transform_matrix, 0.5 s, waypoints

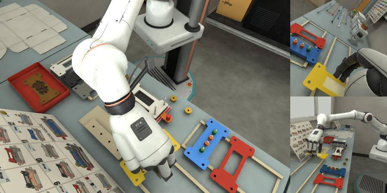R 533 641 68, -1 2 -100, -13 99 3, 49, tips 21 31 176, 34 102 178, 9 102 178, -14 60 80, -31 60 73. Base. Camera 632 753 561, -32 -48 -82, -85 53 2
matrix: -0.992 -0.127 -0.009 0.533 -0.127 0.992 0.025 0.641 0.006 0.026 -1.000 0.068; gripper: 0.049; thumb: 0.021 0.031 0.176; index: 0.034 0.102 0.178; middle: 0.009 0.102 0.178; ring: -0.014 0.060 0.080; little: -0.031 0.060 0.073
base: 0.000 0.000 0.000

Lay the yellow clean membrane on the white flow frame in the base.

matrix: -0.906 0.423 0.015 0.496 0.423 0.906 0.020 0.565 -0.005 0.024 -1.000 0.127; gripper: 0.034; thumb: 0.022 0.043 0.174; index: 0.033 0.096 0.177; middle: 0.009 0.096 0.176; ring: -0.014 0.061 0.079; little: -0.030 0.059 0.073
